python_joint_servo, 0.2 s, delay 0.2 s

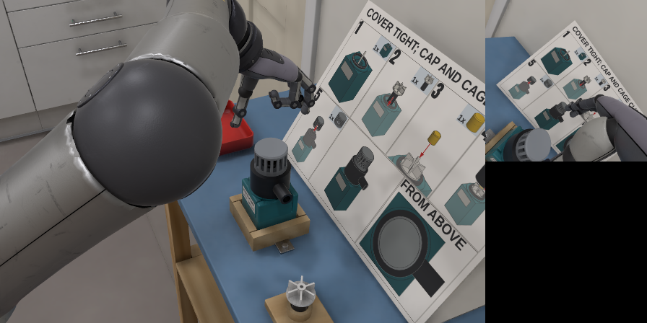R joints 135 22 65 106 -89 -67 82, 490 28 211, 0 0 -100, 100 -1 0, 81, tips 13 -11 103, 20 89 104, 5 89 105, -9 34 55. Torso joints 705. Base. Camera 218 -519 649, 29 70 -65, 92 -39 0
arm.servo_j([2.361, 0.392, 1.127, 1.853, -1.549, -1.168, 1.432])
arm.gripper.move(0.081)
arm.move_thumb(0.013, -0.011, 0.103)
arm.move_index(0.020, 0.089, 0.104)
arm.move_middle(0.005, 0.089, 0.105)
arm.move_ring(-0.009, 0.034, 0.055)
torso.move(0.705)
base.move(0.000, 0.000, 0.000)

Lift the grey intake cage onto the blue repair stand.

arm.servo_j([2.361, 0.395, 1.125, 1.853, -1.550, -1.168, 1.430])
arm.move_thumb(0.013, -0.010, 0.103)
base.move(0.005, -0.008, -0.009)
